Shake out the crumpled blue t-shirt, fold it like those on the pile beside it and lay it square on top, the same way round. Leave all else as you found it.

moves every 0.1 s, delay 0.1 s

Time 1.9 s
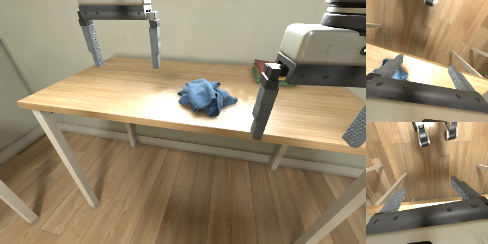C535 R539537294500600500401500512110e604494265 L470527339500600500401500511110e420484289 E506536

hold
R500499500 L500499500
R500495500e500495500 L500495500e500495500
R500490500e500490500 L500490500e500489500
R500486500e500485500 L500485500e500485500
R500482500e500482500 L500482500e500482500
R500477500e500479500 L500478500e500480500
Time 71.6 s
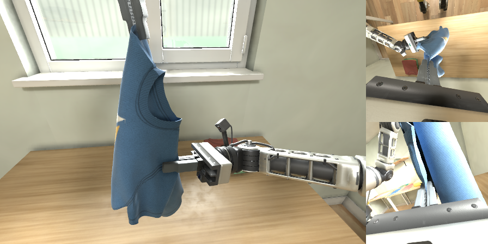C528 R488561318405485471468518593003e598553294 L482502325515599498404515522003e434484278 E494529

hold
hold
hold
hold
hold
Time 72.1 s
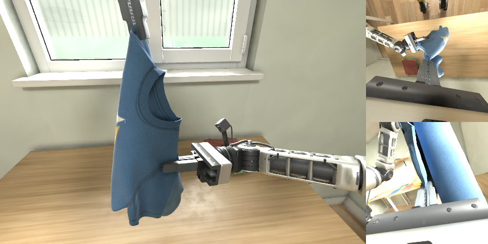C528 R488561318405485471468518593003e598553294 L482502325515599498404515522003e434484278 E494529

hold
hold
hold
hold
hold
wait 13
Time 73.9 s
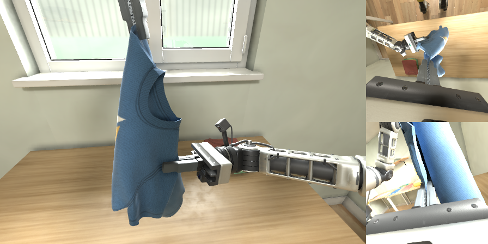C528 R488561318405485471468518593003e598553294 L482502325515599498404515522003e434484278 E494529

hold
hold
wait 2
R503499502502500498500 L498500500500497499500
R506497503504501495500 L495500500500493498500
R509495504505502491500 L491500499500489497500e485497493
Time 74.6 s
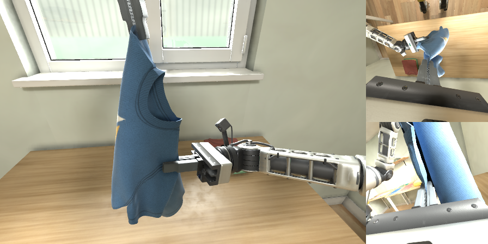C528 R489561318405488471469517594003e599550293 L482502325516599499403516518003e431484278 E494529

R511493505506503489500 L489501500501486497500
R512491505507504488500 L489501500501484497500
R512492506507504488500 L489502501500484496500
R512491506507503488500 L489502501500485496500
R511491506507503488500 L489502501500485497500
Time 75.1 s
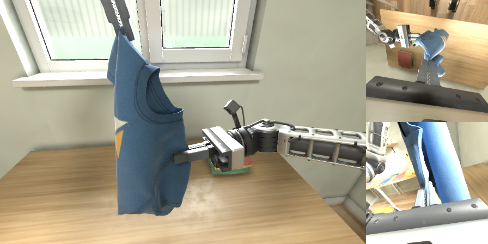C528 R494557321403509476477512597003e604540291 L476503325521598504402521494003e423483275 E494529

R510490505507503488500 L490502501500484497500
R510490506507503487500 L490502502500484496500
R510489506507503487500 L490502502501485496500
R510489506507503488500e502473493 L490502501501485497500e487498489
R510489506507503488500 L491502501500485497500e489497489
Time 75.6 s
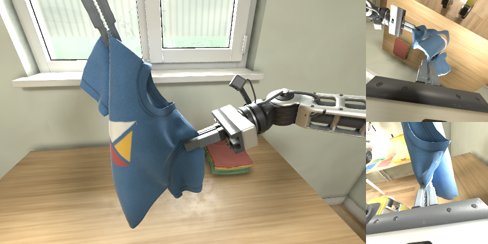C528 R500552324407534485485503599003e607527287 L471504326526596512410528466003e415484271 E494529

R509488506507503488500 L492503502500485496500
R507488507507503488500 L492503502500484496500
R507488506507503488500 L491503502500484496500
R507487506507503488500 L492503502500485496500
R507486506507503488500 L493503502500485497500
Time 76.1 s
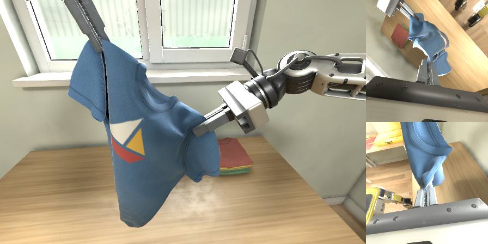C528 R505545327417556496490493599003e606513284 L466506327527594520426534441003e408483265 E494529

R506485507507504488500 L493503503501485497500
R507485507507504488500 L493504503501485497500
R507484507507503488500 L492504502500484496500
R506484506507503488500 L493504503500484496500e495498490
R506484506507503488500e487476492 L493505503500485497500e496497490
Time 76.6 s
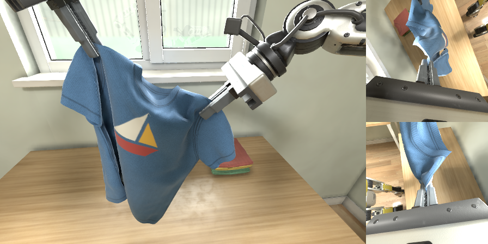C528 R509536332434574511494480598003e601499280 L461508329526592529452539421003e403483260 E494529

R506483507507503488500 L493505503500485497500
R506482507507503488500 L493505503500484496500
R506481507507503488500 L493505504501484496500
R505480507508503488500 L494506503501485497500
R505480507508503487500 L494506503500485497500
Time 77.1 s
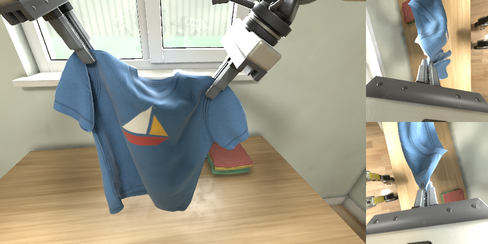C528 R512527335451584523494470595003e595489277 L458511331523590537477542412003e401482257 E494529

R505480507507504488500 L494506504500485496500
R504480506507504489500 L495506504500485497500
R503483505506502490500 L496505503500488498500e498501499
R502488504504502493500 L498503501500492498500e497503501
R500494502502501497500 L498502501500495499500
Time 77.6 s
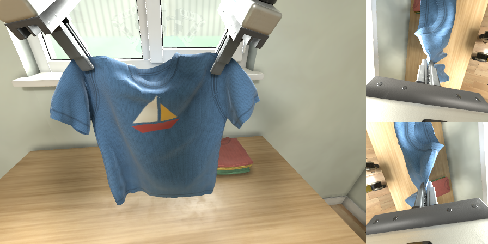C528 R515516339474589538491459591003e585480274 L455514333517589543506542410003e400483256 E494529

hold
hold
hold
hold
hold
